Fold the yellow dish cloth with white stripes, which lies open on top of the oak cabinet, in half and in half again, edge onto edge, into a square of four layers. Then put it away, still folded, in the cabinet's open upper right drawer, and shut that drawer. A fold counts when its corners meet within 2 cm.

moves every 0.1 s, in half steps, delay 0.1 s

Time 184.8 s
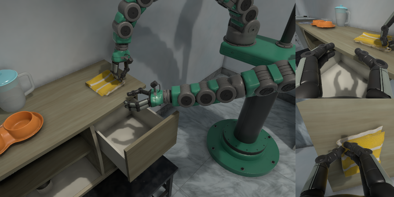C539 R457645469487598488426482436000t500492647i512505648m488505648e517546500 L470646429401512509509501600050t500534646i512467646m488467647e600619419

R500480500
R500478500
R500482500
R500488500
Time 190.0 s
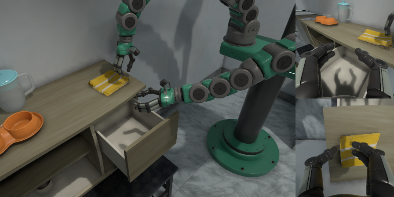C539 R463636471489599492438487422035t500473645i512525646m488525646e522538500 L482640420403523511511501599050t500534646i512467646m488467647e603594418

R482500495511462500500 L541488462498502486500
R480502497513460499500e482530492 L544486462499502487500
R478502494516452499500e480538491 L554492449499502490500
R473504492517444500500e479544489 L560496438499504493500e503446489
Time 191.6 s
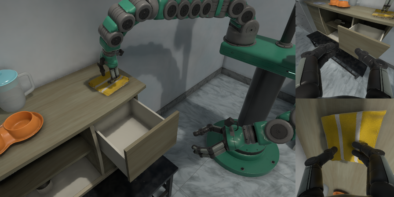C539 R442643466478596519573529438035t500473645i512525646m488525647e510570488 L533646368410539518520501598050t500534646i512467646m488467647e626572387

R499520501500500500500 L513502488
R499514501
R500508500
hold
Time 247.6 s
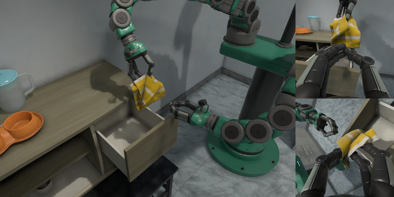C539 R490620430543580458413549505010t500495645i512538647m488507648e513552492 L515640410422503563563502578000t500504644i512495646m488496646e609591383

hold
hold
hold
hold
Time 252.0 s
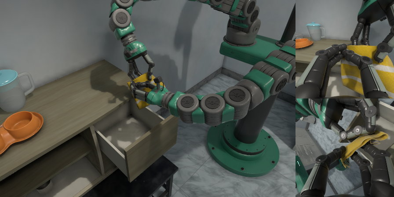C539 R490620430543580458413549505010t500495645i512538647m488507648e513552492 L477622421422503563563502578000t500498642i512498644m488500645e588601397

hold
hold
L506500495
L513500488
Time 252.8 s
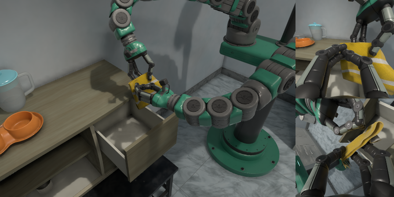C539 R490620430543580458413549505010t500495645i512538647m488507648e513552492 L483622416422502563563502578000t500498642i512498644m488500645e591597394

L539504469
L551508463499498499500t500483488i500515492m500516491
L563518459499496499500t500489492i500510495m500511494
L572524460499496499500t500494496i500505498m500506497
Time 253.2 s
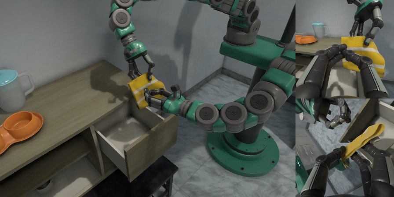C539 R490620430543580458413549505010t500495645i512538647m488507648e513552492 L492624409421503561561502579000t500498642i512498644m488500645e597592389

L575524457497494497500t500500499i500500501m500501499
L575524457499494496500t500505502i500496502m500497502
L572526457499496496500t500504501m500498501
L566524462497496497500t500504501i500497501m500498501
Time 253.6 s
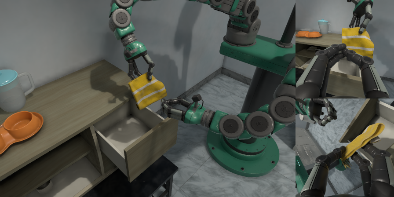C539 R490620430543580458413549505010t500495645i512538647m488507648e513552492 L508629399418504556557501582000t500501642i512495646m488497646e607586383

L550516472
L535512481499498499500
L516506491t500503501
Li500499500m500498501
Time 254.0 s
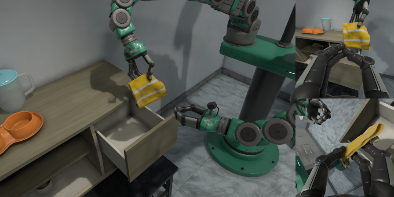C539 R490620430543580458413549505010t500495645i512538647m488507648e513552492 L518633394416506554554502584000t500502642i512494646m488498646e615584378

hold
Lm500497501
Lt500503501
hold
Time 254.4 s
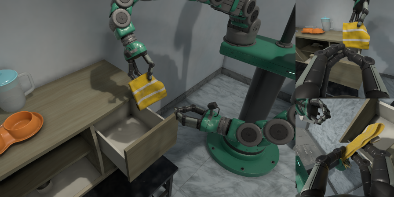C539 R490620430543580458413549505010t500495645i512538647m488507648e513552492 L518633394416506554555502584000t500503642i512493646m488498646e615584378

R499502496
R498506489 Li500501500
R496512479500502503500 Lm500497501
R492518469498504504500 Lm500497501
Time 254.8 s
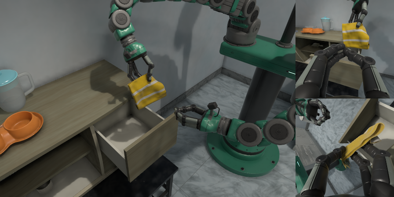C539 R490621429543580458413549505010t500495645i512538647m488507648e512553491 L518633394416506554555502584000t500504642i512493646m488497646e615584378

R491522459497504506500 Lt500502500
R490526452496504507500 Lt500499499i500502499m500501499
R490532452496506507500 Lt500488493i500511495m500510495
R490540457497506506500 Lt500479487i500518490m500518490
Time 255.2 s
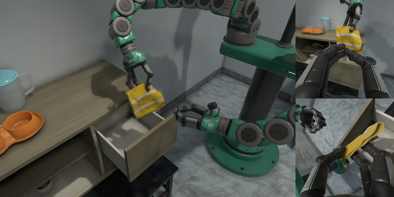C539 R488626419539581455411546506010t500495645i512538647m488507648e513558486 L518633394416506554554502584000t500505642i512494646m488495646e615584378

R492550469 Lt500479486i500518490m500518489
R498560480 Lt500487492i500511494m500512494
R502568487501500501500 Lt500495497i500505497m500506497
R503570492 Lt500501501i500501500m500500501
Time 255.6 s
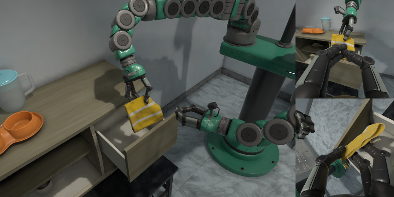C539 R487638414537581454411544507010t500495645i512538647m488507648e512567481 L518633394416506554554502584000t500500640i512498644m488499644e615584378

R502568493501500501500 Lt500506503i500496502m500496502
R502566493
R503566492503498500500 Lt500505502i500497501
R503566494 Lm500498501
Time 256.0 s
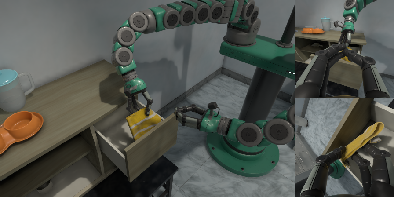C539 R487653412537582455411544507010t500495645i512538647m488507648e511577478 L518633394416506554554502584000t500503641i512495646m488496646e615584378

R504564496504500502500 Lt500503501
R503556494504502504500 Lt500499499i500502499m500501499
R503554494505500506500 Lt500487494i500510495m500511495
R503554497505500506500 Lt500478487i500518490m500519489
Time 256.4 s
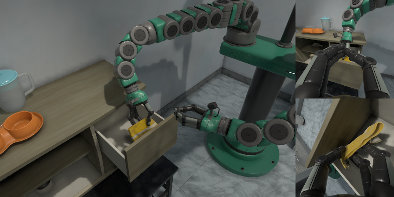C539 R488666410536584458410543508010t500495645i512538647m488507648e511587475 L518633394416506554554502584000t500505642i512494646m488495646e615584378

R501554501507502507500 Lt500478487i500518491m500519490
R500552503507502507500 Lt500487492i500512494m500512493
R496542504510502510500 Lt500494497i500506498m500506497
R491532508514504512500 Lt500501500i500501500m500501500
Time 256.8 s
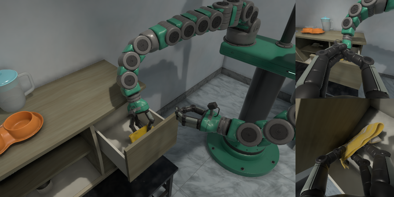C539 R488677411532587463408538511010t500495645i512538647m488507648e513592472 L518633394416506554555502584000t500499640i512498644m488499645e615584378

R490526510515506510500 Lt500506503i500496502m500497502
R490524510515506510500 Lm500497502
R488524511515504513500 Lt500504502i500497501
R487522512515504513500
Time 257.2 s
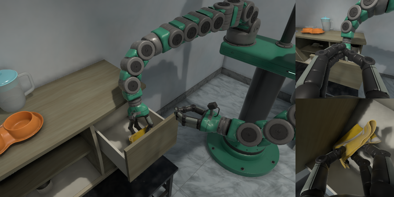C539 R486683413524593472406529518010t500495645i512538647m488507648e515593469 L518633394416506554555502584000t500503642i512495646m488496647e615584378

R487522515515506513500 Lm500499500
R488522517517508512500
R487522515515506510500 Lt500493496i500506497m500506497
R487522515514506512500 Lt500483490i500514493m500514492
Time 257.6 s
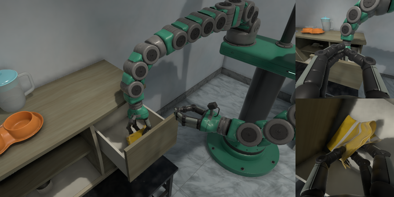C539 R483688417514597482405519525010t500495645i512538647m488507648e518594465 L518633394416506554555502584000t500505643i512493646m488495647e615584378

R490516512510504510500 Lt500477484i500520489m500520488
R493508507507502507500 Lt500484489i500515492m500515491
R496506504506502503500 Lt500492495i500508496m500508496
R500502500 Lt500499499i500502499m500503499
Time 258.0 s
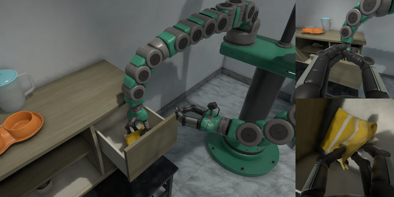C539 R480691419508599488405511528010t500495645i512538647m488507648e520595462 L518633394416506554555502584000t500499639i512498644m488499644e615584378

Lt500504502i500498501m500498502
Lt500507503i500496502m500496503
Li500496502
hold
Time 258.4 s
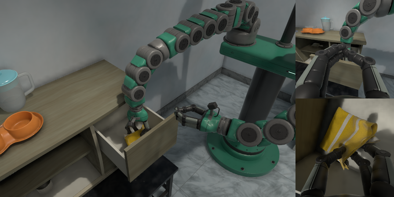C539 R480692419508599489405511529010t500495645i512538647m488507648e520595462 L518633394416506554555502584000t500503641i512495646m488496647e615584378

Lt500502501m500499500
Lt500492497i500506497m500506496
Lt500482490i500514492m500515491
Lt500476485i500520489m500520488
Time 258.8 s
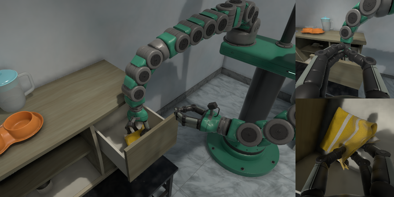C539 R480691419508599489405511529010t500495645i512538647m488507648e520595462 L518633394416506554555502584000t500503642i512495646m488496646e615584378

Lt500483490i500514493m500515492
Lt500492495i500508496m500509496
Lt500498499i500502499m500504499
Lt500504502i500498501m500499501
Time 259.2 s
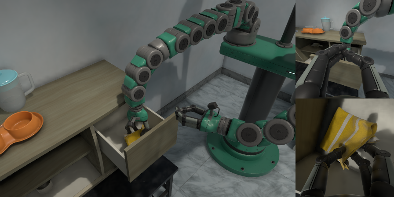C539 R480691419508599489405511529010t500495645i512538647m488507648e520595462 L518633394416506554555502584000t500499640i512497644m488498645e615584378

Lt500506503i500496502m500497502
hold
Lm500498501
Lt500504501
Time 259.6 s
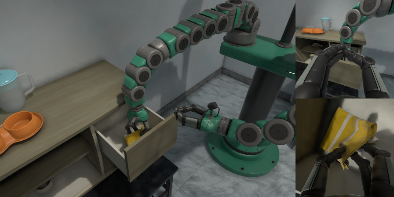C539 R480691419508599489405511529010t500495645i512538647m488507648e520595462 L518633394416506554555502584000t500503641i512494646m488496647e615584378

hold
hold
Lt500491497i500507497m500507497
Lt500481490i500515492m500516491
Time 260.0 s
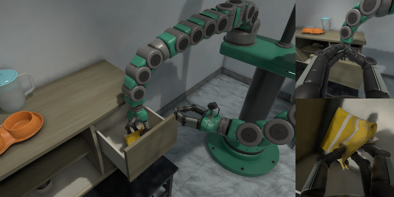C539 R480691419508599489405511529010t500495645i512538647m488507648e520595462 L518633394416506554555502584000t500506642i512493646m488495647e615584378

Lt500476485i500520489m500520488
R497504503503500503500 Lt500483489i500514492m500515491
R494508505504502504500 Lt500491495i500508496m500509495
R493512510505504506500 Lt500498499i500503499m500504499
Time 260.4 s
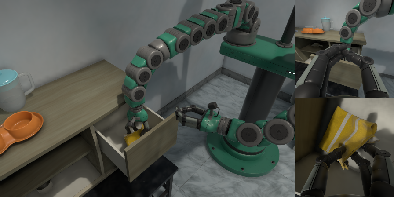C539 R480692420507599490405510529010t500495645i512538647m488507648e521596462 L518633394416506554555502584000t500499640i512498644m488499645e615584378

R491516511507506507500 Lt500504502i500498501m500499501
R491516511510506507500 Lt500506503i500496502m500497502
R491516511510504507500
R491516511508504509500 Lt500505502
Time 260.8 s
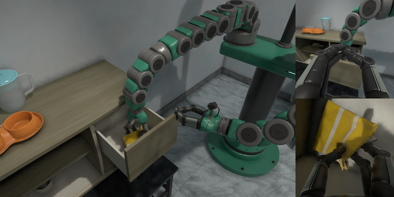C539 R478695422502600495406503533010t500495645i512538647m488507648e522598460 L518633394416506554555502584000t500502641i512495646m488496647e615584378

R490514510508506509500 Lt500504501
R490514510510508507500
R490512510508506509500
R494510508505504506500 Lt500493497i500506497m500505497
